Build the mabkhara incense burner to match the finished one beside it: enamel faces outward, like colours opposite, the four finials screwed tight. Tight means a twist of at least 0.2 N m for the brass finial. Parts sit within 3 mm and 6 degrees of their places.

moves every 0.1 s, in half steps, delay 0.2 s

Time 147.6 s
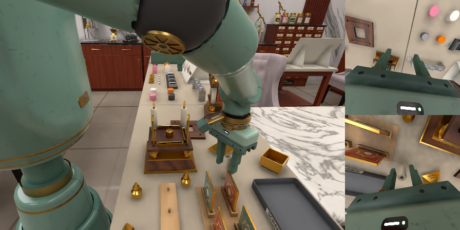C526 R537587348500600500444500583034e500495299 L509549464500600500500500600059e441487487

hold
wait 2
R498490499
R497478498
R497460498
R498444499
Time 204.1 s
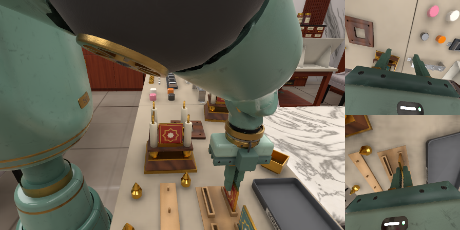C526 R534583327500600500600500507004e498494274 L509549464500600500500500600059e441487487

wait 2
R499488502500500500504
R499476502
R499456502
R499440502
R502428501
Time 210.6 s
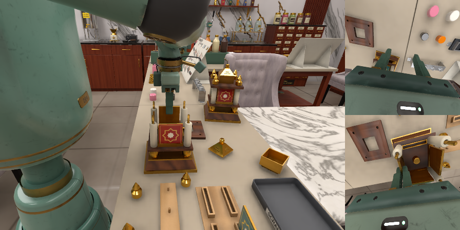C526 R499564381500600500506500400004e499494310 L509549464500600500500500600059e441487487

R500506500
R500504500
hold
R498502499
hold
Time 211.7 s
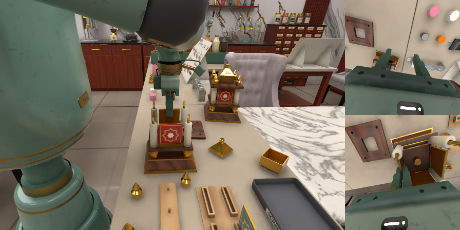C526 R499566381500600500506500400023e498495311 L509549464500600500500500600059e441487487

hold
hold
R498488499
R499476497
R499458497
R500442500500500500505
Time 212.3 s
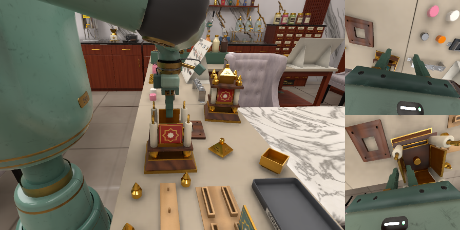C526 R499563381500600500506500400022e499494310 L509549464500600500500500600059e441487487

R502436497500498500500
R507440490499494502500e509468487
R512460474499484502497
R516482460500472500500
R522494452500468500500
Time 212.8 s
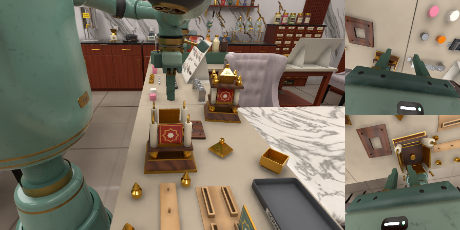C526 R500548378500600500513500401024e501485306 L509549464500600500500500600059e441487487

R522498448500466500500
R521498449500466500500
R521498449500468500500
R523500450500468500500
R524502449499468502500
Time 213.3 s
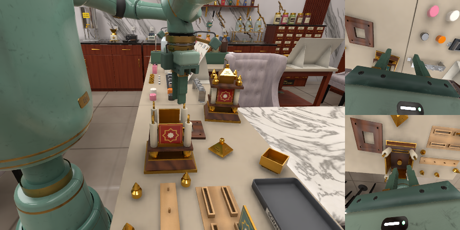C526 R507547365500600501543501410024e503481293 L509549464500600500500500600059e441487487

R523504450499468502500
R521504449498466499500
R521502449498466499500
R522502448500468500500
R526510443500468500500
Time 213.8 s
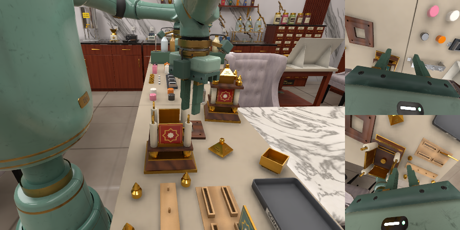C526 R513549351500600500570500428024e502478281 L509549464500600500500500600059e441487487

R527522437500468500500
R530526436500468500500
R529530433500468500500
R530530436500468500500
R531528439500466500500
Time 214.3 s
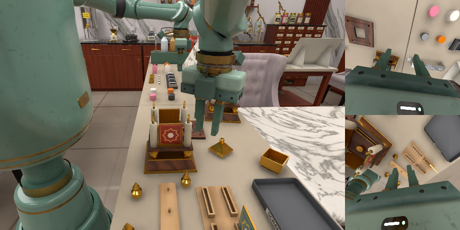C526 R521554334500600500589500454024e499478268 L509549464500600500500500600059e441487487

R532530440500466500500
R532530437500468500500
R530528432498468499500
R529526433499466497500
R528532435501466498500
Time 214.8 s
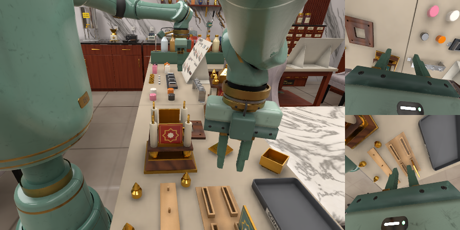C526 R530563316499600500599501484024e495479259 L509549464500600500500500600059e441487487

R525536440500470500500
R516542460500480500500
R508544481
R502532497
R502520501
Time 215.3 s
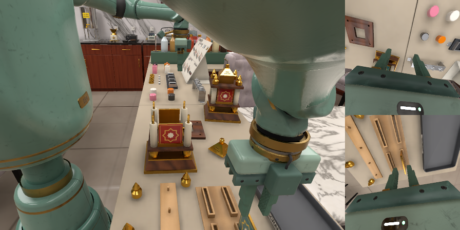C526 R536574303499600501600501507024e493484256 L509549464500600500500500600059e441487487

hold
hold
hold
R500506500
R498514499
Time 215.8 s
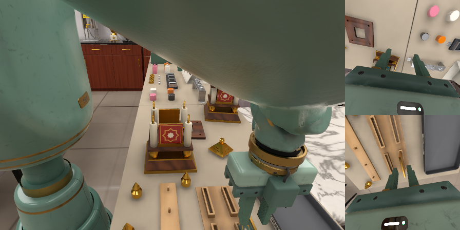C526 R536576303500600500600500506024e493486256 L509549464500600500500500600059e441487487

R498524499
R498530499
R497524501
R497514501
hold
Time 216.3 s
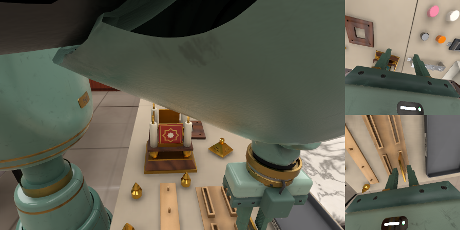C526 R536583303499600500600501506024e493490258 L509549464500600500500500600059e441487487

R500500500
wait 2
R498498499500500500494
hold
R500500500500500500494
hold
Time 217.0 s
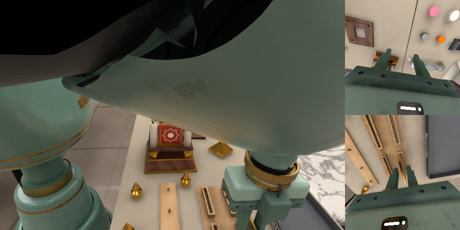C526 R536583303500600500600500506018e493490258 L509549464500600500500500600059e441487487

R500500500500500500496
hold
R498498499500500500497
hold
hold
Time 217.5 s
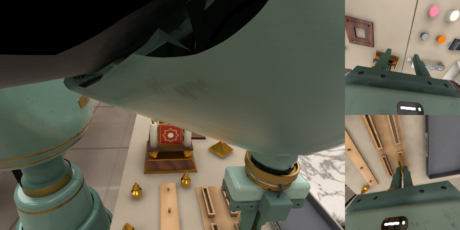C526 R536583303500600500600500506005e493490258 L509549464500600500500500600059e441487487

hold
R499488502
R499474502500500500504
R501456503
R501442503
R498440506500508500500
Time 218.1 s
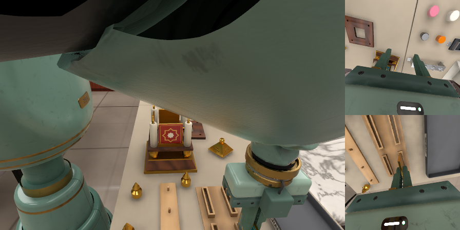C526 R536579303500600500600500506004e493487257 L509549464500600500500500600059e441487487

R495444508499516502500
R493458514499524502500
R492470519500532500500
R493476522500534500500
R492476523500534500500
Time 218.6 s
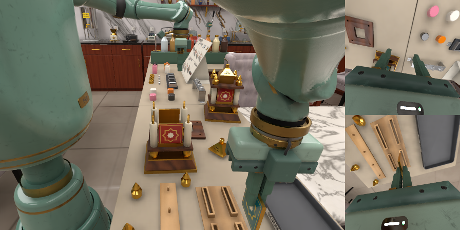C526 R535566306500600500600500492004e493480255 L509549464500600500500500600059e441487487

R492476523500534500500
R491474521500534500500
R491474521500534500500
R492476519500534500500
R494478520500534500500
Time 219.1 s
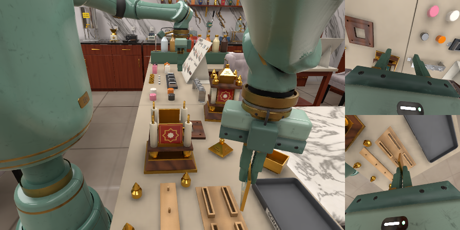C526 R533559312500600500591500459004e494478257 L509549464500600500500500600059e441487487

R494476520500534500500
R491476521500534500500
R490474522500534500500
R490474522500534500500
R489474521500534500500
